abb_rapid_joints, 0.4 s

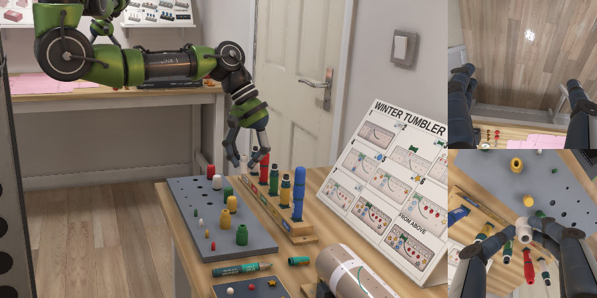R joints -4 -9 99 -30 -69 -123, 443 -242 131, -4 4 -100, -67 74 5, 16, tips 0 -16 144, 12 16 146, -12 17 146. L joints 65 32 64 -38 -110 -74, 253 741 238, 0 0 -100, -100 0 0, 126, tips 0 75 145, 12 -74 147, -12 -74 147. Torso joints 841. Base. Camera 22 -1178 519, 34 88 -33, 93 -36 2
T_ROB_R: MoveAbsJ [-3.7,-8.8,99.5,-30.4,-68.8,-122.8], vmax, fine, tool0;
T_ROB_R: g_MoveTo 15.8;
T_ROB_R: Set_thumb [0.0,-16.3,144.5];
T_ROB_R: Set_index [11.5,16.0,146.1];
T_ROB_R: Set_middle [-11.5,17.1,146.1];
T_ROB_L: MoveAbsJ [64.9,31.6,63.8,-38.3,-110.1,-73.8], vmax, fine, tool0;
T_ROB_L: g_MoveTo 126.1;
T_ROB_L: Set_thumb [0.0,75.2,145.4];
T_ROB_L: Set_index [11.5,-74.1,146.5];
T_ROB_L: Set_middle [-11.5,-74.1,146.5];
Set_torso [841.5];
Set_base [0.0,0.0,0.0];

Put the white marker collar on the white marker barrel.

T_ROB_R: MoveAbsJ [-10.8,-7.1,99.9,-25.0,-65.3,-135.0], vmax, fine, tool0;
T_ROB_R: g_MoveTo 0.8;
T_ROB_R: Set_thumb [0.0,-6.3,140.5];
T_ROB_R: Set_index [11.5,8.0,143.5];
T_ROB_R: Set_middle [-11.5,6.1,142.1];
Set_base [0.0,0.1,0.0];
